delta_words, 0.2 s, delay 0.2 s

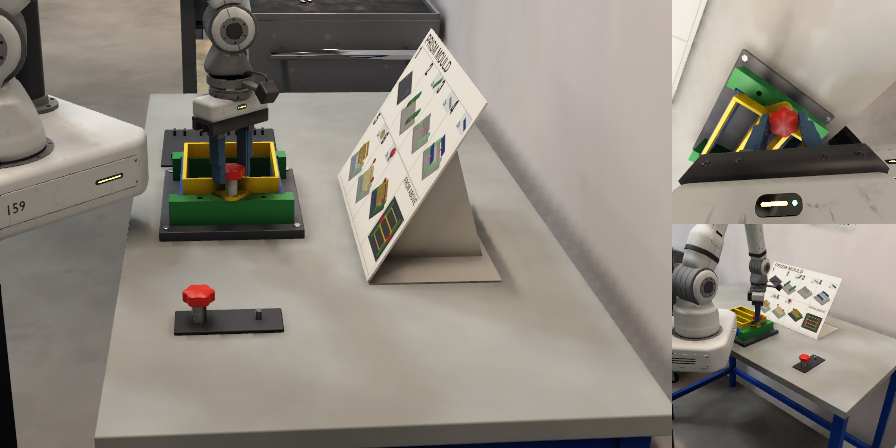R -144 594 1588, 0 100 0, -68 0 -73, 39. Base. Camera 693, 1 39 92, 100 -2 0

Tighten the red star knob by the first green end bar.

R left 1 away 1 tipnear 1 cw 49 close 38 B500500500
